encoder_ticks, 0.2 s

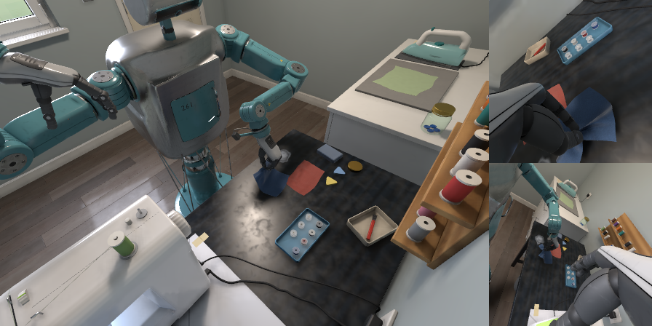R joints 86 75 -11 109 127 -115 -6, 310 -360 452, 0 0 -100, 50 87 0, 96, tips 15 -12 123, 21 106 124, 4 106 125. L joints 76 24 -86 113 42 -94 94, 448 50 61, -21 -5 -98, -97 -13 22, 0, tips 15 -39 123, 17 -53 124, 6 -44 65. Torso joints 241. Camera 841 -398 693, -53 46 -71, 72 69 -9
3028,2903,1928,3286,3491,738,1981,96,15,-12,123,21,106,124,4,106,125,2910,2323,1071,3335,2528,978,3118,0,15,-39,123,17,-53,124,6,-44,65,241

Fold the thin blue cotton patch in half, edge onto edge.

3033,2901,1927,3285,3492,735,1984,96,15,-12,123,21,106,124,4,106,125,2925,2327,1095,3235,2615,1039,3034,0,15,-42,122,17,-51,123,6,-44,66,240
